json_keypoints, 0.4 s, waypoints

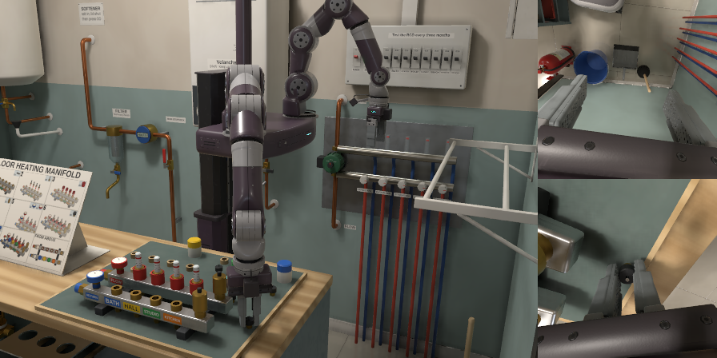R 324 -586 895, 0 0 -100, 77 64 0, 19. L 324 257 1153, 0 0 -100, 0 100 0, 94. Base. Camera 847 -1416 1505, -48 83 -28, 87 50 0
{"right": {"points": [323.6, -586.3, 1015.1, 308.5, -599.1, 895.1, 338.7, -573.8, 895.1]}, "left": {"points": [324.0, 256.5, 1273.3, 323.7, 313.5, 1153.3, 323.7, 199.5, 1153.3]}, "base": [0.0, 0.0, 0.000]}

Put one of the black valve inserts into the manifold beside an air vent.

{"right": {"points": [316.5, -590.9, 1066.6, 308.8, -597.4, 946.6, 324.4, -584.9, 946.6]}, "left": {"points": [323.8, 256.4, 1273.4, 323.6, 313.4, 1153.4, 323.6, 199.4, 1153.3]}, "base": [0.1, 0.0, 0.000]}
